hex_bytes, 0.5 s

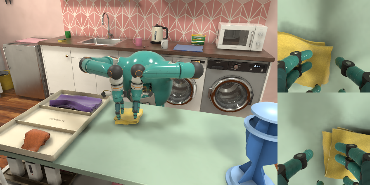R -96 541 926, 5 100 3, 2 -3 100, 38, tips 0 -27 145, 12 28 147, -12 28 147. L -12 540 942, -5 100 3, -3 2 -100, 41, tips 0 29 146, 12 -28 147, -12 -29 147. Base. Camera 1408, 0 41 91, 100 -1 0

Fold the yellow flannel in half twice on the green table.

86E7EB8208157F397FB018007EA8068008008008008008007C787281182080E969ADA800800800800800800800800800800800800
